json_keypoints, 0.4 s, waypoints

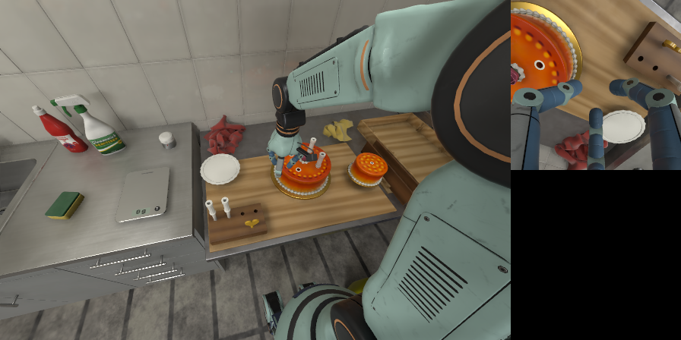R 398 32 223, 0 -1 -100, 0 100 -1, 37, tips 0 -27 147, 23 13 147, -23 13 147. Base. Camera 46 194 686, 60 -13 -79, -21 -98 0
{"arm": {"points": [397.7, 33.7, 343.3, 398.0, 4.0, 223.6, 398.0, 60.9, 223.0], "thumb": [0.0, -26.6, 146.7], "index": [22.8, 13.2, 146.7], "middle": [-22.7, 13.3, 146.6]}, "base": [0.0, 0.0, 0.000]}

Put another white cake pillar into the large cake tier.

{"arm": {"points": [352.9, 187.1, 324.6, 352.9, 158.4, 204.7, 352.9, 215.3, 204.6], "thumb": [0.0, -26.8, 146.7], "index": [22.7, 13.3, 146.7], "middle": [-23.7, 12.9, 146.3]}}
